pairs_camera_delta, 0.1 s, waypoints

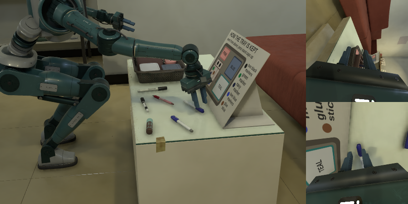R 186 2 1402, 25 84 48, -83 44 -33, 28. L -123 -451 2158, 91 37 -19, 8 -61 -79, 38. Base. Camera 988, -4 -92 -38

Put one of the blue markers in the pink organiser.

R: position x=-1 y=+20 z=+8 rotation rx=-0.1 ry=-0.1 rz=-0.3 | L: position x=+0 y=+1 z=+0 rotation rx=+0.4 ry=-0.1 rz=+0.3 | base forward=+0 left=+0 turn_left=+0.0
